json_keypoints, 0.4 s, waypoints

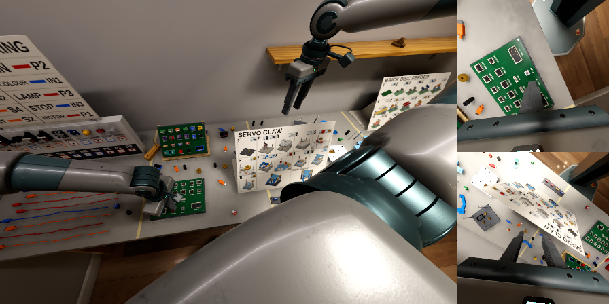R 378 -494 333, 0 0 -100, 0 100 0, 50. L 395 51 48, 0 0 -100, -72 69 0, 0. Base. Head -33 54. Camera 116 -43 697, 49 -32 -81, -55 -84 0
{"right": {"points": [377.8, -494.0, 452.6, 377.9, -528.6, 332.5, 377.9, -458.7, 332.7]}, "left": {"points": [395.9, 51.2, 168.2, 388.2, 58.2, 48.2, 402.7, 44.3, 48.2]}, "base": [0.0, 0.0, 0.000], "head": [-0.577, 0.942]}

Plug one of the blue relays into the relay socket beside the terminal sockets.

{"right": {"points": [376.5, -493.7, 453.3, 376.7, -528.3, 333.2, 376.7, -458.4, 333.4]}, "left": {"points": [397.6, 54.8, 183.0, 389.5, 61.1, 63.0, 404.9, 48.3, 63.0]}, "base": [-0.2, 0.1, 0.000]}
